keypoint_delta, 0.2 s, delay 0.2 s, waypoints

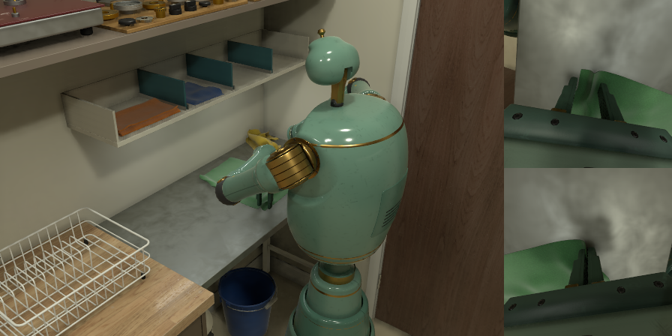R 169 1045 1827, -4 100 3, 80 5 -59, 3. L 39 1045 1634, 0 100 0, -88 0 48, 35. Base. Camera 1919, 0 48 88, 100 1 0

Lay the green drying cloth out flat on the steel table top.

R499501501500501501507501495 L497501502496501502504501498 B500500500
